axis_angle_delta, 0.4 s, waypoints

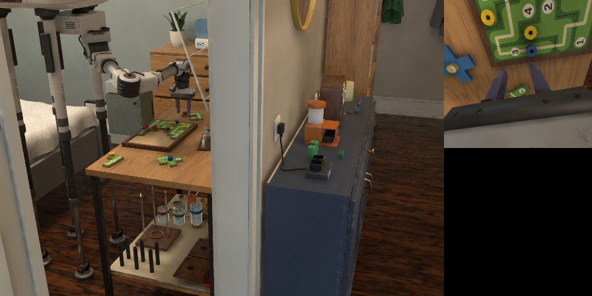R 601 137 62, 0 0 -100, -100 -8 0, 42. Base. Camera 1566 -1974 820, -32 87 -38, 94 34 -1

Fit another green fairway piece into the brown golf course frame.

position: -5.9 14.1 -1.5; rotation: 0.00 -0.01 1.00 0.5
base: 0.0 0.0 0.0
